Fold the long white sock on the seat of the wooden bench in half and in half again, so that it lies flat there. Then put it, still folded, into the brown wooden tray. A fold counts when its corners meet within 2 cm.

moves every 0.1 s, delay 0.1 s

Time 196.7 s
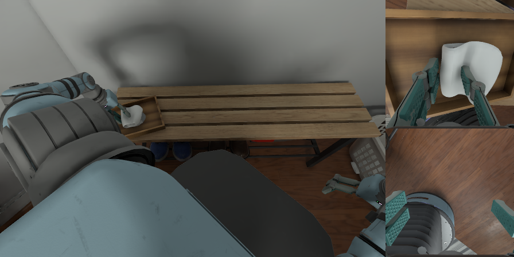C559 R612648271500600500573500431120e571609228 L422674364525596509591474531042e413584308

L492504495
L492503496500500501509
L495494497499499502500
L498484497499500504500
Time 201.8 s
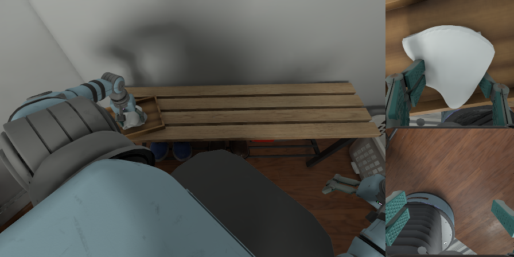C559 R612648271500600500572500431120e571609228 L433677361500600500599500512078e417591308

L499500498500500496500
L498499498500500493490
L496498498
L495499498
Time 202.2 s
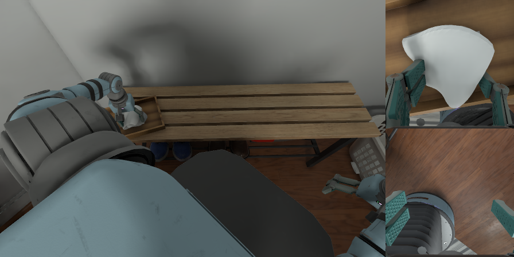C559 R612648271500600500572500431120e571609228 L432677361504600500599496512076e416589308

L497502498500500504497
L498504498499500509500
L500503498499500507504
L501502498500500502508
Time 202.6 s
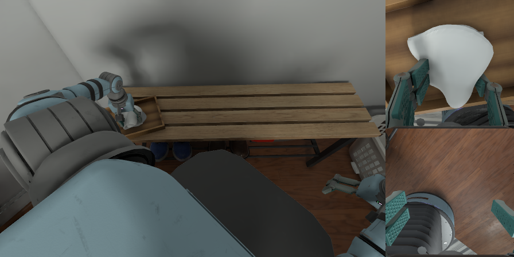C559 R612648271500600500572500431120e571609228 L431677361498600500599502512066e417590308

L501503499
L501503499500499500504
hold
L501501498
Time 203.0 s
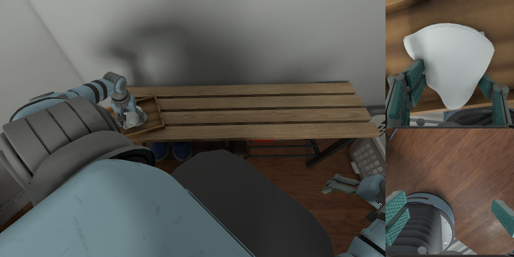C559 R612648271500600500573500431120e571609228 L432677361496600500599504512078e419592308

hold
hold
hold
L499494498500500498503
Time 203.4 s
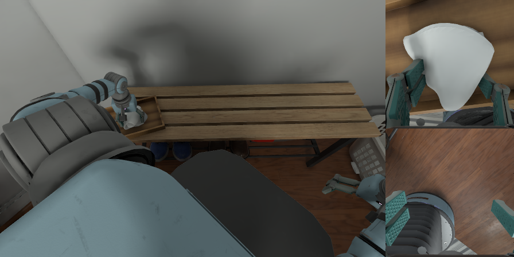C559 R612648271500600500572500431120e571609228 L433678361496600500599504512078e419592308

L498486498501500496500
L497480498
L498476498500500499493
L499475502499501499500
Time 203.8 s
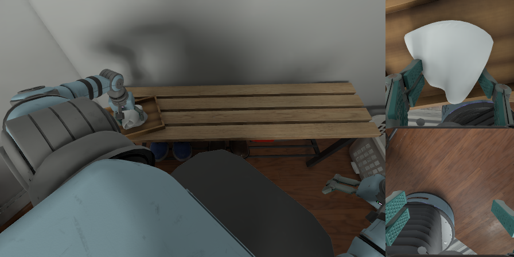C560 R612648270500600500572500431120e572609227 L433673361499600501599501512082e414586309

L500477507499502499484
L501479513499503500500
L501482514500503500500
L501488508500502500500
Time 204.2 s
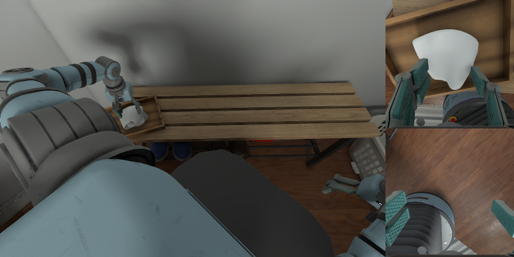C559 R612648270500600500573500431120e571609228 L433663365500600500600500509066e413578313

hold
L499499498
hold
hold
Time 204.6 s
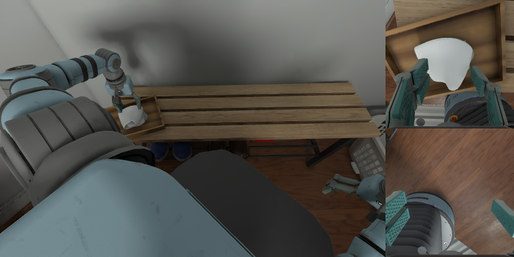C560 R612648270500600500573500431120e571609227 L434660367500600499600500507066e414578314

L504510499501503501497
L510520500501505502500
L510522499500503502500
L505520498
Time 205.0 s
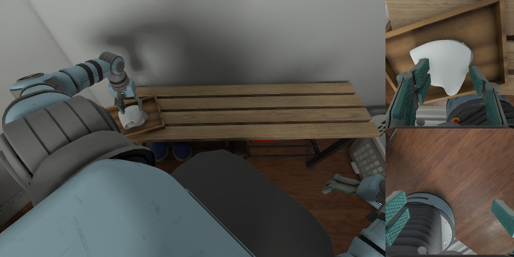C559 R612648270500600500572500431120e571609228 L436665368499600500600501504063e417584313

L502518498501501501500
L501516498501501500489
L500510499501500500500
hold
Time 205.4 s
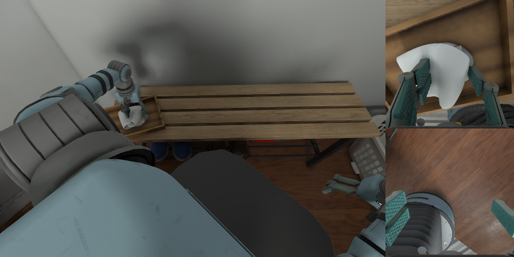C559 R612648270500600500572500431120e571609228 L437673368498600499600502502055e424592313

L500500499
hold
hold
L500501498501500500490
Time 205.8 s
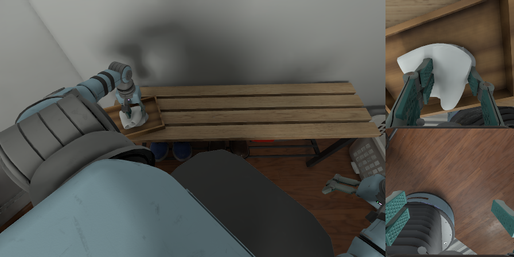C559 R612648271500600500572500431120e571609228 L437673368497600499600503502052e424593313

hold
L500500499
L500500499500500499497
hold
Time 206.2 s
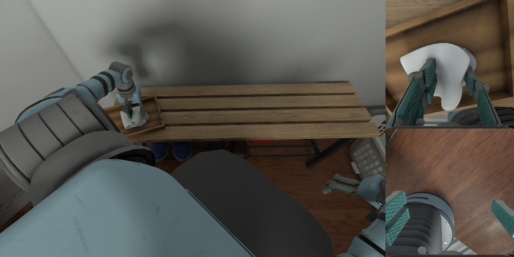C559 R612648271500600500572500431120e571609228 L437673368497600500600503502040e424593313

hold
hold
L500501498501500500490
hold
hold
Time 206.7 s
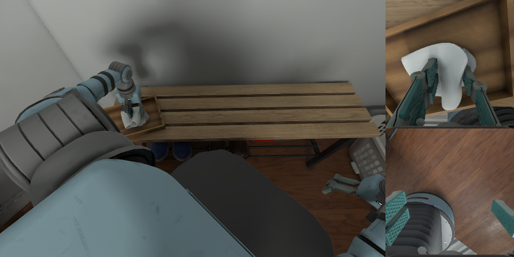C559 R612648271500600500572500431120e571609228 L437673369497600500600503502030e424593313

hold
L499501498500500499490
L499501498500500499490
L500501498500500500496
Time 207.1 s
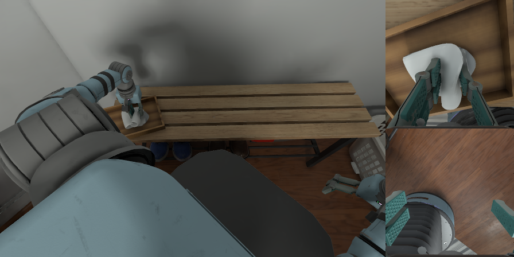C559 R612648271500600500572500431120e571609228 L437673369498600500600502502022e424593313

hold
hold
hold
L499502498500499500490
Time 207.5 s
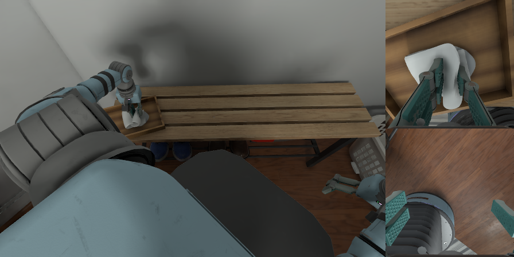C559 R612648271500600500573500431120e571609228 L437673369497600500600503502020e424593313

L498502498500499500490
L499502498500500499493
L499503498500500499493
L499503498500500500495
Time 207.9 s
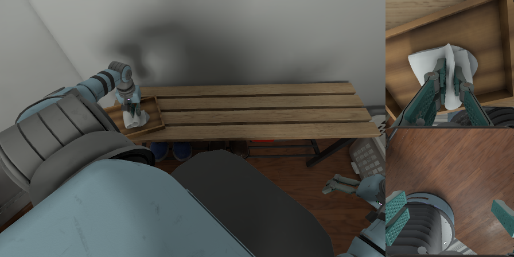C559 R612648271500600500572500431120e571609228 L437673369498600500600502502010e424593313

L499502498501500500495
L499502498501500500495
hold
hold
L503494499500499508500
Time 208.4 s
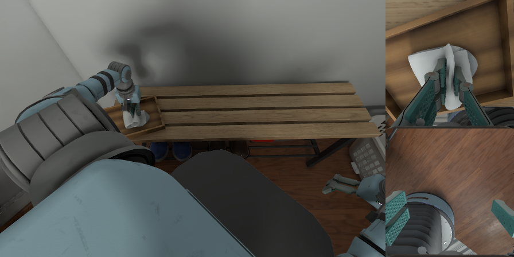C559 R612648271500600500572500431120e571609228 L437673369498600500600502502009e424593313

L507487500499497515500
L509487502499497517500
L511490502500498517500
L513494502500499514500
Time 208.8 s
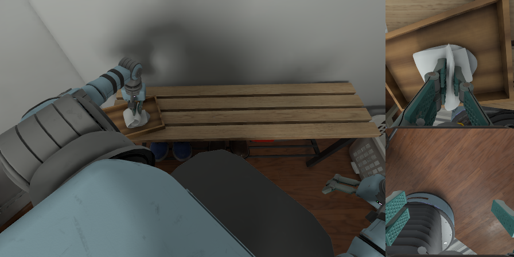C560 R612648270500600500573500431120e571609227 L440669369482598498598518504009e429596314

L513500502500500509500
L509508500501500501500
L504513498502500494500
L500509497
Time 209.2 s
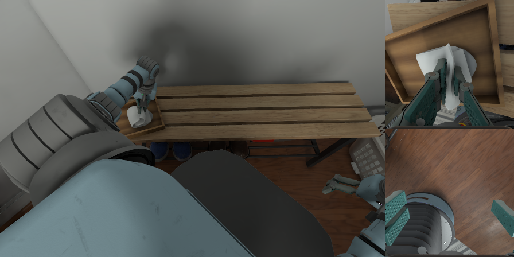C560 R612648270500600500573500431120e571609227 L445669371470596498595530505009e439601316

L499503498501500498500
hold
hold
L502496499500500502500
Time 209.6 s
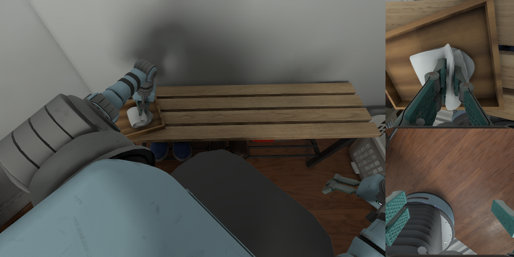C559 R612648271500600500572500431120e571609228 L445672371475597499597525505009e438601315

L504494500500500503500
L505499500500500501500
L504505499500500497516
L504505499501500493500
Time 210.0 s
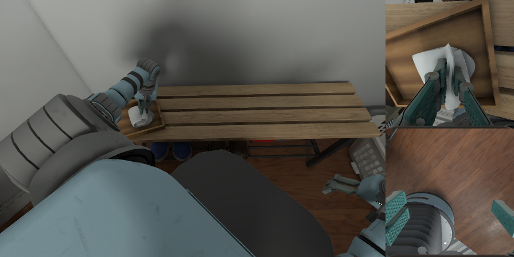C559 R612648270500600500572500431120e571609228 L447671371473596498596527505009e440601316

L506503499501500490526
L507502499501500489500
L506499499501500489504
L504491499501500492500
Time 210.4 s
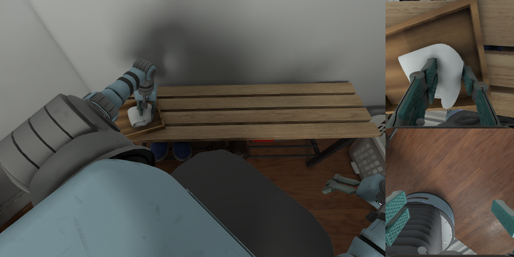C559 R612648270500600500573500431120e571609227 L449672371485599499599515505039e437600315

L502484498500500496504
L501481498500499498500
L498482498500498498508
L489484497500496497500
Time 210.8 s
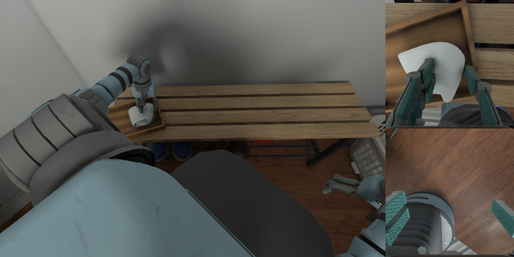C560 R612648270500600500572500431120e571609227 L451666372493600500600507506049e430595315

L481486496500494496511
L477487495500493496500
L476488495500493496500
L484493496500495498500
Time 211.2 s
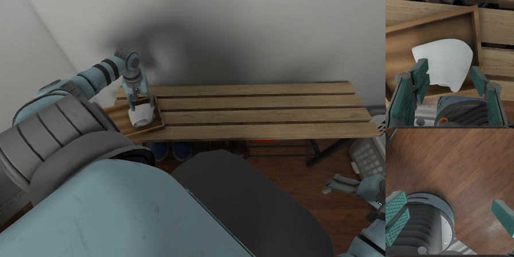C560 R612648270500600500573500431120e572609227 L445661371498600500599502513066e422588315

L493497497
L498499497500500500500
hold
hold
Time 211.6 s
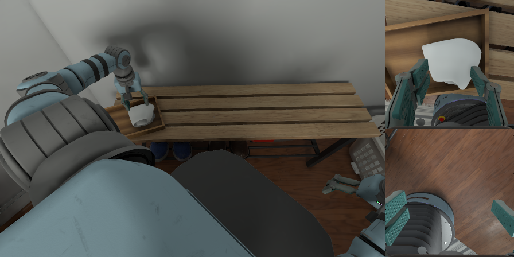C560 R612648270500600500572500431120e571609227 L441659370500600500598500517066e418583315

hold
hold
hold
L498499497
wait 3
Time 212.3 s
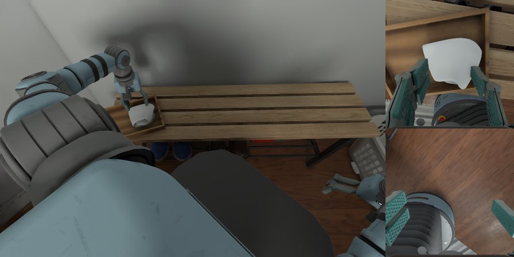C560 R612648270500600500573500431120e571609227 L441659370500600500599500517066e418583315

L503501495500505500479
L508503492500510500460
L510504490501511500460
L509504490501511500460
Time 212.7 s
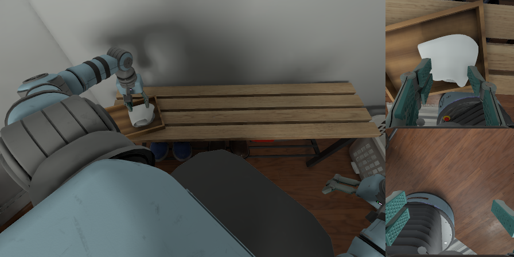C560 R612648270500600500572500431120e571609227 L444660368500600500600500508048e418584315

L509504491500511500469
L509505492500509500481
L509510494500506500500
L507514496500504500500
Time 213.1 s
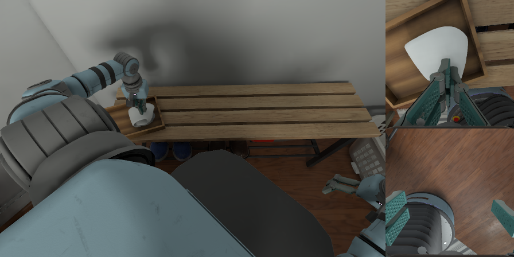C560 R612648270500600500572500431120e571609227 L448663365499600500600501493000e419587313

L507516497
L507516498
L508514498
L509513499
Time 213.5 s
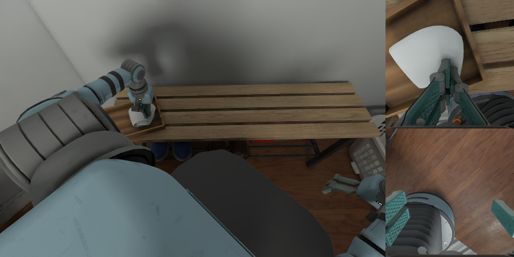C560 R612648270500600500572500431120e571609227 L452670365500600499600500490000e425594312

L506512499
L503512498
L501508498
L500502499
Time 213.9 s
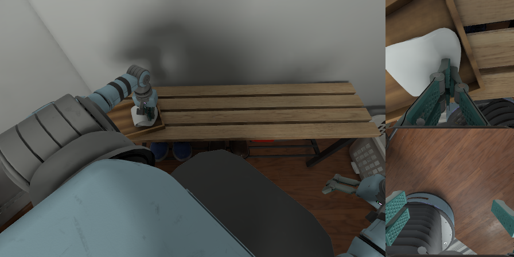C559 R612648271500600500572500431120e571609228 L454675365499600500600501490000e430599311

L499494499
L498486499500500499510
L496481500500500499507
L494480502500500500517
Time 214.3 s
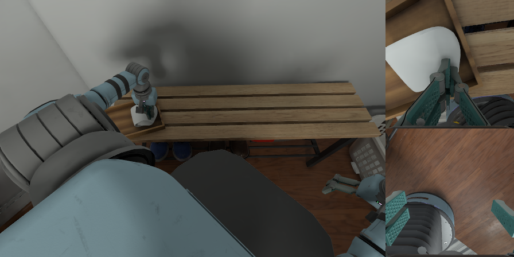C560 R612648270500600500572500431120e571609227 L454670365500600500600500490001e428597311

L490480505
L487481508500500500523
L486482509
L487483508
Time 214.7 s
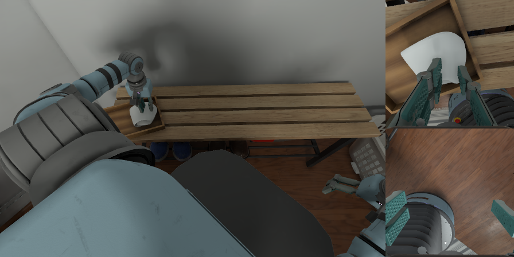C560 R612648270500600500573500431120e571609227 L450662369500600500599500490030e423591314

L491489504
hold
hold
hold
L500505506500499500485
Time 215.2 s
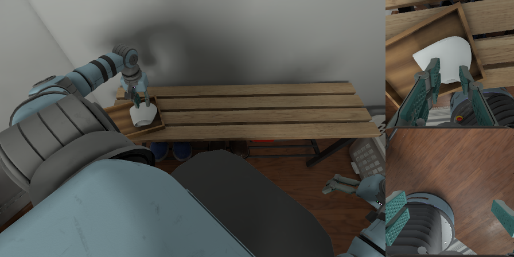C560 R612648270500600500573500431120e571609227 L447658371500600500599500490030e422587316

L502511514500499500476
L504513516
L504513513501500500486
L503514507
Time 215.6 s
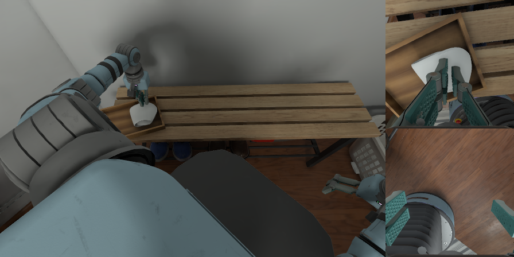C560 R612648270500600500572500431120e571609227 L448662376500600499600499491002e430592319

L502514502502501501500
L501514500
L501515498501500501500
L501515498
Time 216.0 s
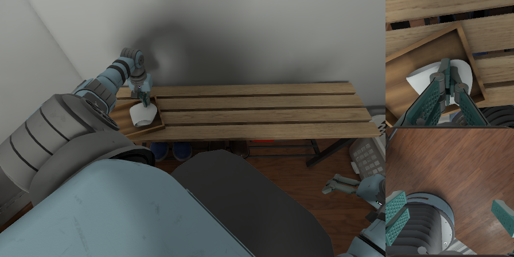C559 R612648270500600500572500431120e571609227 L449669379500600499600500490000e438595321

L501513498
L501508497
L500501498
L499491498
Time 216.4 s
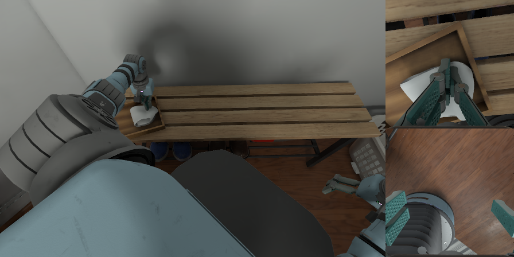C559 R612648270500600500572500431120e571609227 L449674379500600499600500490000e443596322

L499482497501500500510
L497478496501499500500
L495479494500497500530
L494482491500495499500
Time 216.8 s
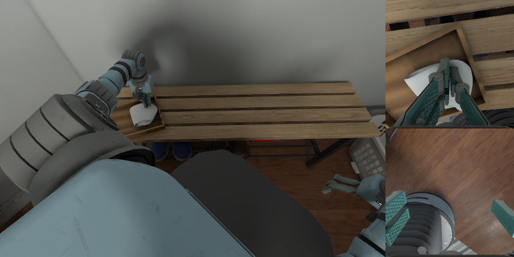C560 R612648270500600500572500431120e571609227 L449667379499600500600501491014e435594320

L493484490500494499528
L491485490499493500500
L491485489499493500532
L491485489500494499500
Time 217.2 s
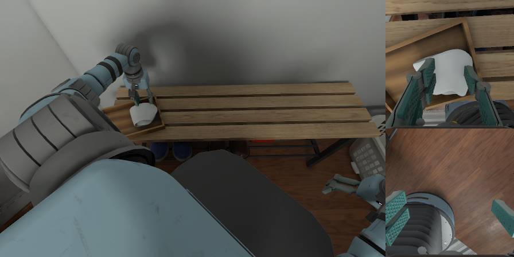C560 R612648270500600500572500431120e572609227 L446660376499600500600501500054e425589317

L491486490500494499500
L494491493499496500500
hold
hold
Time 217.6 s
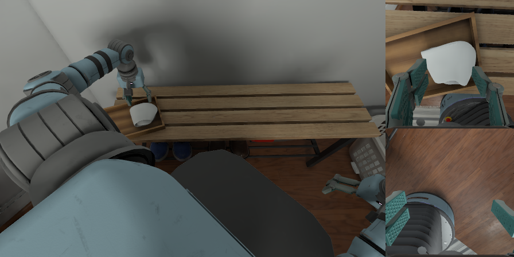C559 R612648271500600500572500431120e572609228 L444656373499600501600500507070e420584317

hold
L493503497501496497479
L487508497501491494460
L484510497501490492460
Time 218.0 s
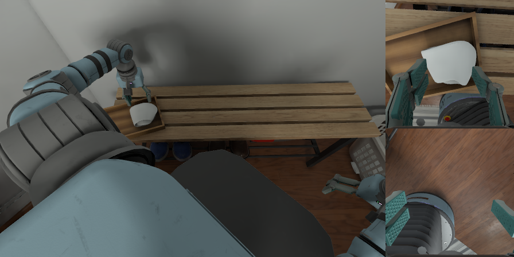C560 R612648270500600500572500431120e571609227 L443656373501600500600499510068e420583317

L485509497502490493460
L485509497502490494474
L486510497502491494485
L489512497502494495500
